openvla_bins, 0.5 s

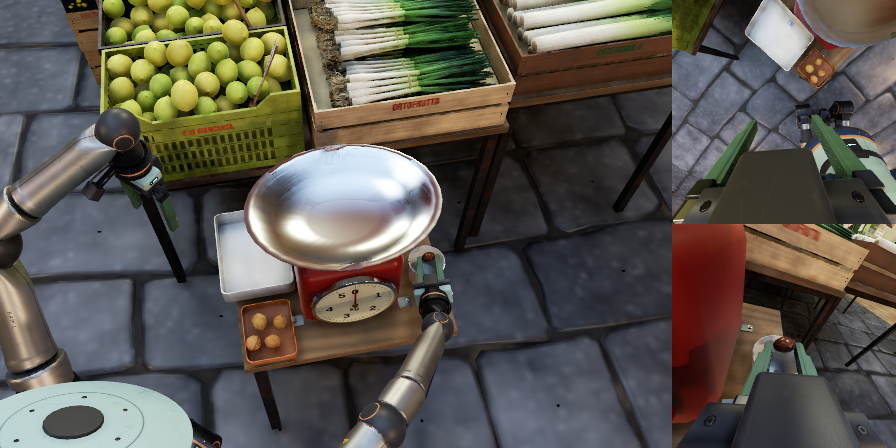R 221 88 1510, 4 -57 82, 97 -16 -16, 30. L -335 -20 1172, 1 55 83, 83 46 -32, 80. Camera 1983, -1 -55 -83

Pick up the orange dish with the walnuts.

128 132 134 128 127 129 132 128 128 128 128 128 128 255
